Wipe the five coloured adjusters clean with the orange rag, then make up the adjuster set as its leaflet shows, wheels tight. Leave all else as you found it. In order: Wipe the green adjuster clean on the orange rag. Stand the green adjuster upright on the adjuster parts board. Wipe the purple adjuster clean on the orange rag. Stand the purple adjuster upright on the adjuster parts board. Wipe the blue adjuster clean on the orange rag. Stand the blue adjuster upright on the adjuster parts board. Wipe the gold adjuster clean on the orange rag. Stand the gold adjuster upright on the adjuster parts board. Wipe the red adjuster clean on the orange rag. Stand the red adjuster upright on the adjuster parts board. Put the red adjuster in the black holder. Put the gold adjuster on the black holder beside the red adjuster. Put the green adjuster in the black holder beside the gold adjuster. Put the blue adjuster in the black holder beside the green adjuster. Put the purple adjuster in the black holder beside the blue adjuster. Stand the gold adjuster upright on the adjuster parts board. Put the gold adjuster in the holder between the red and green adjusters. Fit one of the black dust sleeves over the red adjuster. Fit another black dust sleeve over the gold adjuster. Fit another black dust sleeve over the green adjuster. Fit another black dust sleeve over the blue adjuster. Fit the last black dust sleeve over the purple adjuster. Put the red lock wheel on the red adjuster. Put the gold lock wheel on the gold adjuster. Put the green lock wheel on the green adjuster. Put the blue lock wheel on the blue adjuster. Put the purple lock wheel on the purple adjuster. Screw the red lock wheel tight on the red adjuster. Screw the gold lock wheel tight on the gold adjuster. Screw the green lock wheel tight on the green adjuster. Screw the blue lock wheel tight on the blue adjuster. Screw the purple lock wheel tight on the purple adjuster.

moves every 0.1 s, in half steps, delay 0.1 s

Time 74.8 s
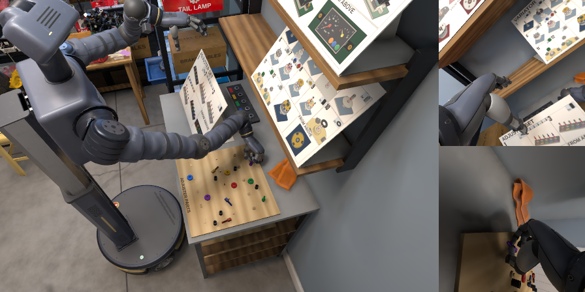C554 R530772418477583450591500458000t518535607i519555609m506544574r490540566l479539559e473703392 L466652479540591509411541478096t515512623i521394624m504394625r487393622l472396602e393671520

Ri501497498
Rt501504498i501496498m500500497r500500497
Ri501497499m500500497r500500497l500500497
Rm500500497r500500497
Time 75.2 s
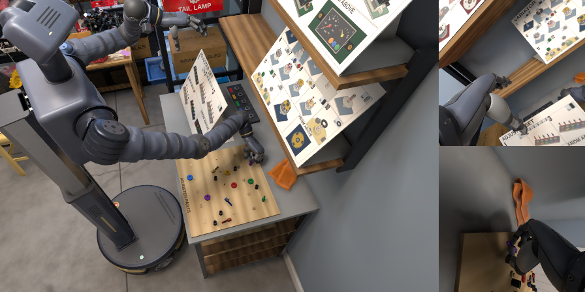C554 R530772418477583449591500458000t518536606i519554607m506544570r490540563l479539557e473703392 L466652479540591509411541478096t515512623i521394624m504394625r487393622l472396602e393671520

Rm500500497r500500497
R500498498m500500497r500501497l500501498
R502492498502500500500
R502486498512500495500i500496498m500501498
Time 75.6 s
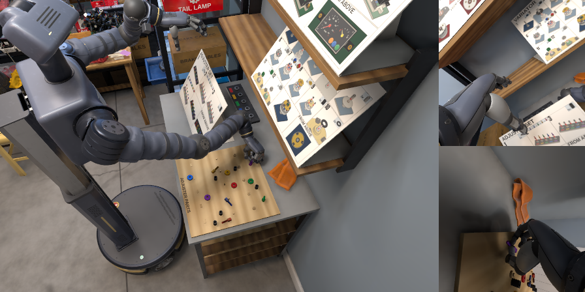C554 R530772418477583450591500458000t518536606i519554608m506544566r491540559l479540553e473703391 L466652479540591509411541478096t515512623i521394624m504394625r487393622l472396602e393671520

R500482496527500488500t500503499i500497499r499501499l500501499e515526417
R498482494539500482500i500498499l500501500e512532393
R498482494553500477500i500498499
R498482496566500472500t500502500i500497499r500501500
